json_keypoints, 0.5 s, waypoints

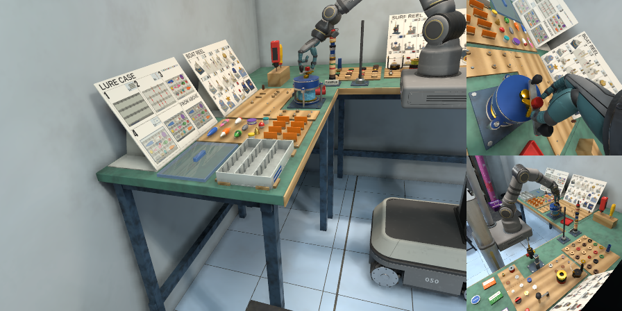R 535 22 950, 0 0 -100, 90 44 0, 19, tips 13 17 104, 13 61 105, 6 36 61. Base. Camera 232 1420 1223, 41 -81 -42, -91 -40 -11
{"arm": {"points": [535.2, 22.0, 1069.6, 517.5, 12.9, 949.6, 552.4, 30.1, 949.5], "thumb": [12.8, 17.3, 104.1], "index": [12.8, 61.0, 105.3], "middle": [5.6, 36.5, 60.6]}, "base": [0.0, 0.0, 0.000]}

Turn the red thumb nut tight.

{"arm": {"points": [530.3, 13.3, 1100.6, 509.7, 7.9, 980.9, 547.7, 16.1, 980.4], "thumb": [12.6, 16.9, 104.1], "index": [12.9, 61.1, 105.4], "middle": [4.7, 36.9, 62.2]}, "base": [0.1, 0.0, 0.000]}
